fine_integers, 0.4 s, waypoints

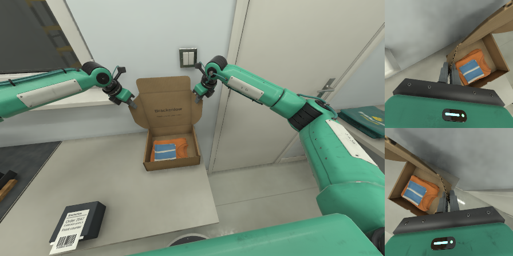R 722 -130 287, 36 26 -90, 62 -79 3, 6. L 719 198 287, 37 -26 -89, -61 -79 -3, 6. Base. Camera 138 -12 646, 72 -11 -69, -15 -99 0
72195,-13013,28702,-27768,-9717,-6658,626,71949,19801,28675,27768,-9637,6719,590,0,0,0

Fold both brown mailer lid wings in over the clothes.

72065,-12654,28707,-28058,-8948,-6716,777,71953,19520,28678,28122,-8910,6682,746,0,-3,0
